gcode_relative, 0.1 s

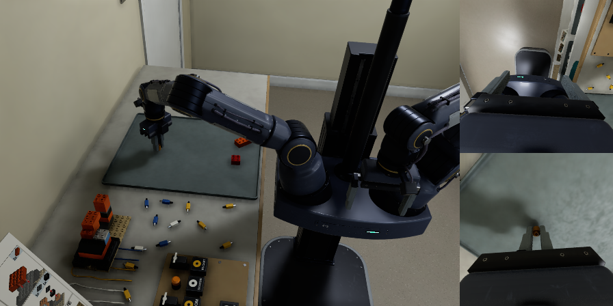R -101 -662 34, 0 0 -100, -88 48 0, 15. L 308 -21 264, 0 0 -100, 0 -100 0, 110. Base. Camera 945 -304 906, -77 -7 -64, -12 99 4

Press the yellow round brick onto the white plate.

T1 G91 G1 X10.9 Y-0.4 Z9.9 A0.0 B0.0 C0.0 S0.4
